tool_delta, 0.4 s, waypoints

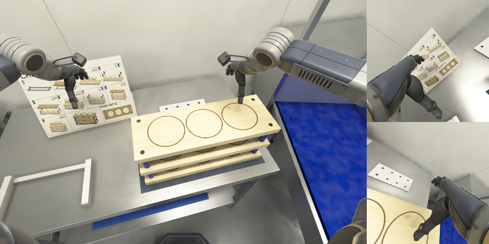R 181 423 489, 0 100 -2, -7 2 100, 96, tips 15 -31 112, 21 124 112, 4 125 114, -12 125 110, -29 120 89. L -357 421 463, 0 100 -2, 15 -2 -99, 96, tips 15 31 112, 21 -124 112, 4 -124 113, -13 -124 110, -29 -121 88. Base. Head 0 52. Camera 706, 0 79 62, 100 0 0

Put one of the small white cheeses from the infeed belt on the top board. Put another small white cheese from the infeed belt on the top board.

R502499499500500500500t499500500i500499501m500500500r500500500l500500500 L497501500500500499499t500500500i500500499m500500500r500500500l500500500 B499446413 E501500
